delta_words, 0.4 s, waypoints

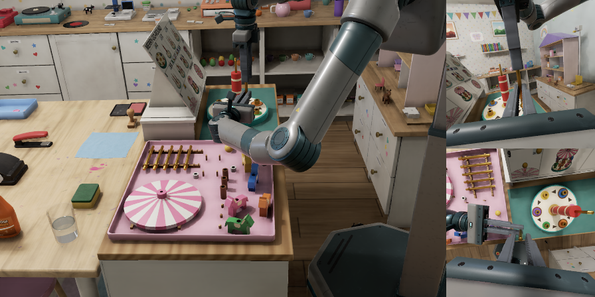R 51 578 1465, 0 100 0, 32 0 95, 26. L 48 644 1463, 32 0 95, 95 0 -32, 9. Base. Camera 1570, -3 50 86, 100 5 0

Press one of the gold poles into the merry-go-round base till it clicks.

R right 0 tipaway 0 close 26 L close 9 B500500500
